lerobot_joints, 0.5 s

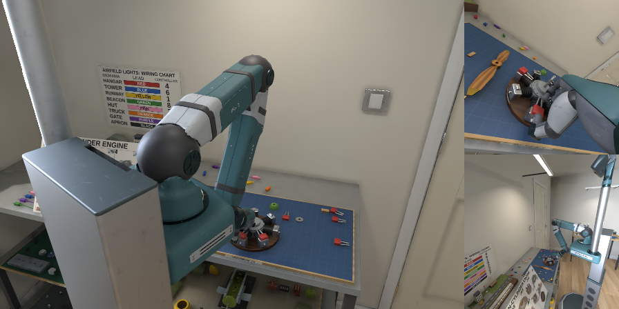R joints -11 71 140 -76 9, 373 81 63, 11 12 -99, 99 7 12, 20, tips 16 22 106, 17 71 108, 6 44 74. Torso joints 838. Base. Camera -278 -458 794, 66 59 -47, 66 -75 -1
{"j1.pos": -10.9, "j2.pos": 71.3, "j3.pos": 140.0, "j4.pos": -75.7, "j5.pos": 8.7, "grip.pos": 21, "thumb_x.pos": 16.3, "thumb_y.pos": 22.4, "thumb_z.pos": 106.1, "index_x.pos": 16.7, "index_y.pos": 71.4, "index_z.pos": 107.7, "middle_x.pos": 6.4, "middle_y.pos": 43.6, "middle_z.pos": 74.2, "t1.pos": 838.5, "forward.pos": 0.0, "left.pos": 0.0, "turn_left.pos": 0.0}

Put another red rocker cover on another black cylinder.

{"j1.pos": -8.2, "j2.pos": 56.0, "j3.pos": 137.5, "j4.pos": -56.2, "j5.pos": 1.1, "grip.pos": 21, "thumb_x.pos": 16.6, "thumb_y.pos": 21.6, "thumb_z.pos": 106.6, "index_x.pos": 16.4, "index_y.pos": 71.3, "index_z.pos": 107.7, "middle_x.pos": 6.4, "middle_y.pos": 44.1, "middle_z.pos": 73.6, "t1.pos": 838.4, "forward.pos": 0.0, "left.pos": 0.0, "turn_left.pos": 0.0}
